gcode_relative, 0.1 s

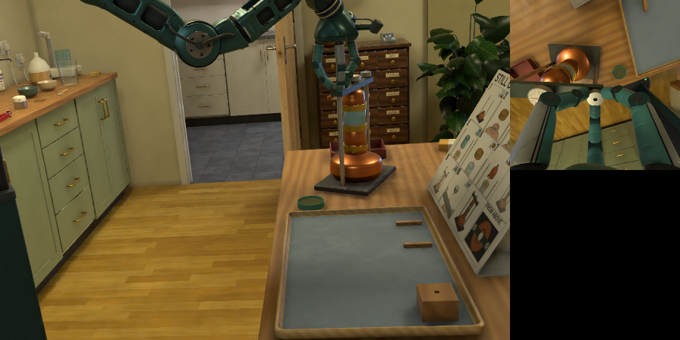R 634 -149 258, 0 0 -100, -100 -1 0, 20, tips 0 -18 152, 17 10 152, -15 8 152. Base. Camera -168 -1184 484, 46 83 -30, 86 -51 -9

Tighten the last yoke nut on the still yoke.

G91 G1 X0.0 Y0.0 Z0.0 A0.0 B0.0 C0.0 S5.2
M100 (thumb) 0.0 -1.9 0.9
M100 (index) 2.4 1.5 1.4
M100 (middle) -2.5 1.5 1.5
